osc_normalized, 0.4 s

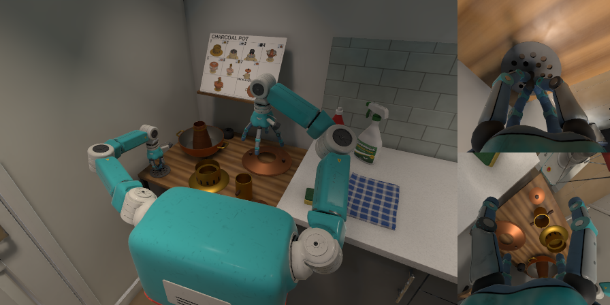R 418 -31 343, 0 0 -100, 0 100 0, 126, tips 0 -73 123, 72 0 123, 0 72 123, -72 0 123. L 489 542 36, 0 0 -100, 10 -99 0, 2, tips 0 7 123, 16 0 123, 0 -8 123, -4 0 122. Base. Camera -384 -229 882, 75 31 -58, 35 -94 -6

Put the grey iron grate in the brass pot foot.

[0.000, 0.000, 0.000, 0.000, 0.000, 0.000, -1.00, 0.000, 0.000, 0.000, 0.000, 0.000, 0.000, 0.000, 0.000, 0.000, 0.000, 0.000, 0.000, 0.011, -0.197, 0.261, 0.000, 0.001, -0.007, 1.00, 0.000, -0.018, -0.031, -0.024, 0.000, -0.040, 0.000, 0.018, -0.040, 0.015, 0.000, -0.028, 0.000, 0.000, 0.000]
